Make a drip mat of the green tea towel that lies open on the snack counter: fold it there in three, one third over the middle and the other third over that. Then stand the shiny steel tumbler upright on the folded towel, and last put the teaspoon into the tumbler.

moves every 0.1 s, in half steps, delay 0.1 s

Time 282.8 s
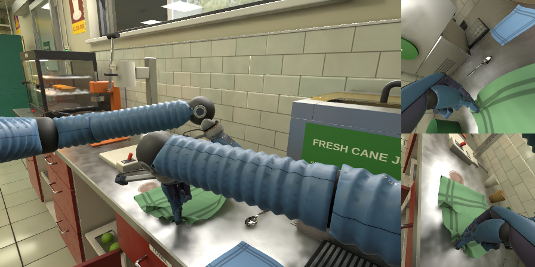C516 R486597387517598494512504599000t516529645i516545641m506536575r491533564e571539288 L522585418500599516408494540000t516465644i515450641m507463571r491464558e381549415

R501498501
Rr500501497
Rm501500496r500501497
Ri506468479r500501497
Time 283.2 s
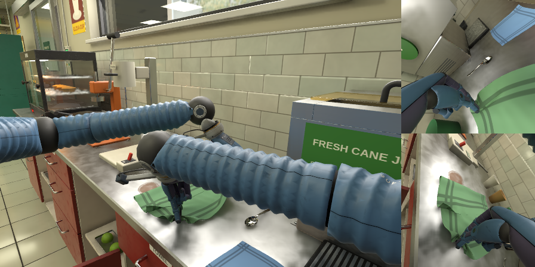C516 R486597387517598494512504599000t516531645i516546641m506536574r491534560e571539288 L522586418500599516408494540000t516465644i515450641m507463571r491464558e381549415

Rr500502498
hold
hold
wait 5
R501488501501484499500
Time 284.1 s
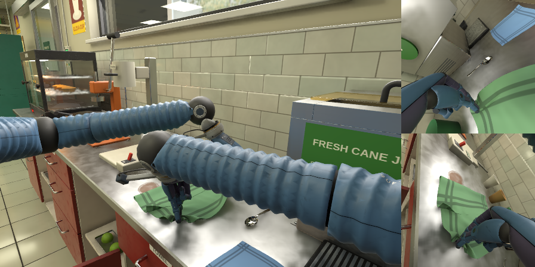C516 R487596387517598494512504599000t516531645i516546641m506536574r491536558e571539288 L522586418500599516408494540000t516465644i515450641m507463571r491464558e381549415

R503476503503468497500
R501466504503462497500e515474489
R498460504503462497500t502537492i505470481
R492456510503462497500t501529495i504476486r500500499
